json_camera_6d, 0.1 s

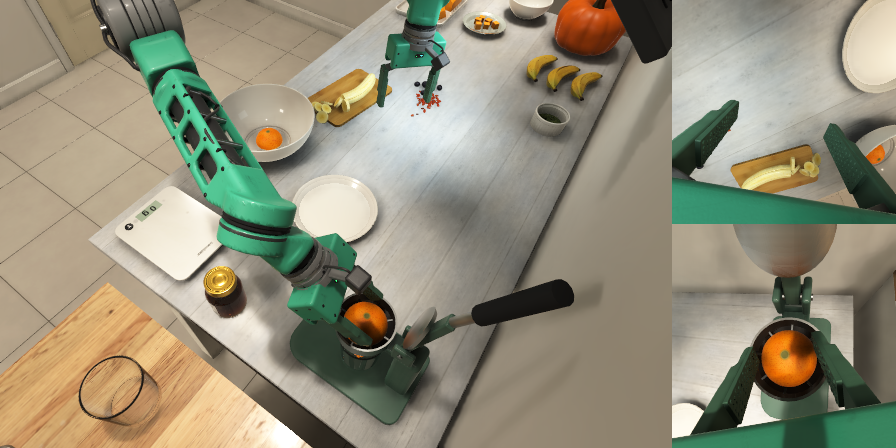R 51 141 611, 60 60 53, -28 78 -56, 63. L 156 -288 931, -7 64 76, -96 16 -22, 104. Base. Camera 1564, 2 -58 -82
{"right": {"position": [0.051, 0.141, 0.611], "rotation": [0.749, -0.185, -0.636, -0.280, 0.782, -0.557], "gripper": 0.063}, "left": {"position": [0.156, -0.288, 0.931], "rotation": [0.257, 0.750, -0.609, -0.964, 0.156, -0.215], "gripper": 0.104}, "base": [0.000, 0.000, 0.000]}

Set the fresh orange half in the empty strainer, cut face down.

{"right": {"position": [0.039, 0.118, 0.586], "rotation": [0.749, -0.186, -0.636, -0.280, 0.781, -0.558], "gripper": 0.102}, "left": {"position": [0.156, -0.288, 0.931], "rotation": [0.257, 0.750, -0.609, -0.964, 0.156, -0.215], "gripper": 0.104}, "base": [0.000, 0.000, 0.000]}
